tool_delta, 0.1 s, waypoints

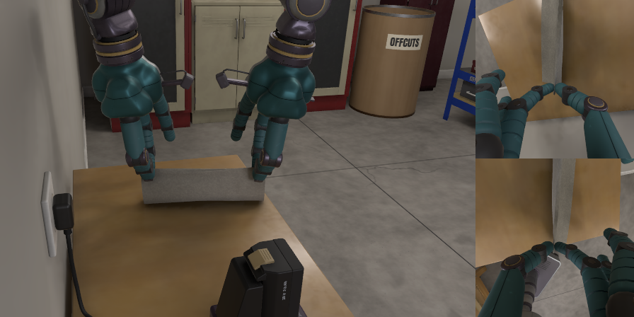R 62 425 884, -16 98 12, -9 -13 99, 0, tips 0 -17 233, 37 126 231, 0 11 235, -37 126 231. L -170 434 881, 14 98 13, 6 13 -99, 0, tips 0 15 232, 37 -127 231, 0 -13 236, -37 -128 230. Camera 1389, 2 42 91, 100 -4 0

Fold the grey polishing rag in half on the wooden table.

R502524484497499500501t500514494i500499501m500481491r500499500 L501477488503500501500t500492497i500503501m500514494r500503502
